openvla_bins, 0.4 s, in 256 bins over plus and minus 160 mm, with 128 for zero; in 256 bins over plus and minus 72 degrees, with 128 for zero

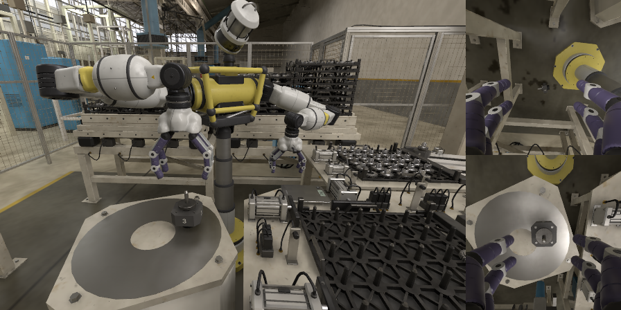R -186 58 831, 0 94 34, 100 2 -3, 141, tips 29 -83 235, 29 84 235, -29 83 234, -29 -83 235. L 355 85 1458, -2 87 48, -100 0 -4, 158, tips 30 92 235, 29 -92 235, -29 -92 235, -29 91 234. Camera 1341, 0 -94 -34

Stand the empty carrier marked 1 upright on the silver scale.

128 128 128 128 128 128 178 128 128 128 128 128 128 128 128 128 128 128 128 117 147 138 126 116 127 200 128 128 128 128 128 128 128 128 128 128 128 128
